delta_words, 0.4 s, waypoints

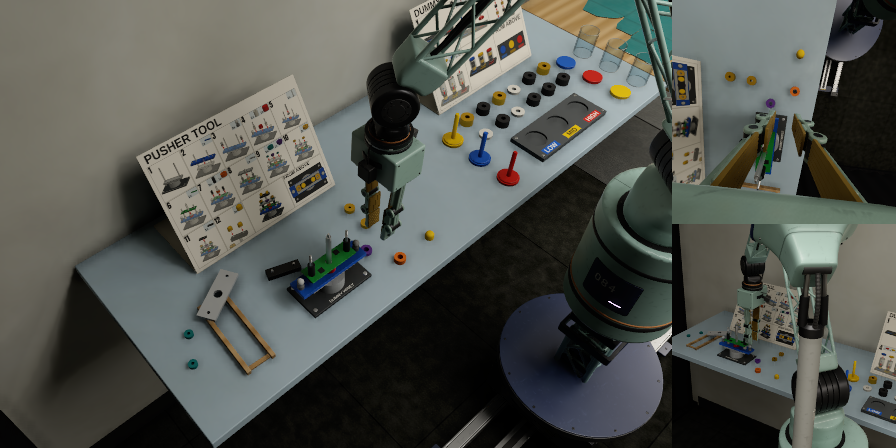R 91 1040 874, -1 100 0, 66 1 -75, 35. Base. Camera 1197, 0 77 64, 100 0 0

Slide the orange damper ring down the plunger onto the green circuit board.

R right 52 down 71 away 13 tipright 1 open 15 B500500500
